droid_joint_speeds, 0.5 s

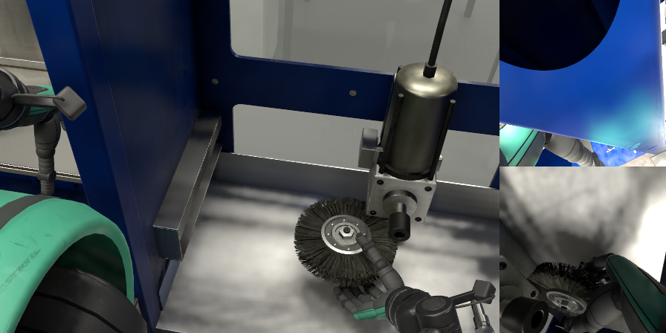R joints 10 27 21 66 81 -63 94, 521 -431 94, 81 58 0, 0 0 -100, 77, tips 15 1 124, 21 93 126, 4 94 125, -12 94 122, -28 97 106. L joints 33 -4 -42 124 -15 -115 34, 431 -15 336, 0 0 -100, -100 0 0, 96, tips 15 12 123, 21 -106 124, 4 -106 125, -13 -107 122, -28 -104 102. Torso joints 192. Camera -49 -363 850, 70 14 -70, 20 -98 0

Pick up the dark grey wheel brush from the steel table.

[0.04, -0.01, -0.03, -0.03, -0.02, 0.02, 0.00, 0.38, 0.000, 0.015, 0.000, 0.000, -0.012, 0.000, 0.000, -0.016, 0.000, 0.000, -0.016, 0.000, 0.001, -0.029, 0.007, 0.00, 0.00, 0.00, 0.00, 0.00, 0.00, 0.00, 0.00, 0.000, 0.000, 0.000, 0.000, 0.000, 0.000, 0.000, 0.000, 0.000, 0.000, 0.000, 0.000, 0.000, 0.000, 0.000, 0.000]
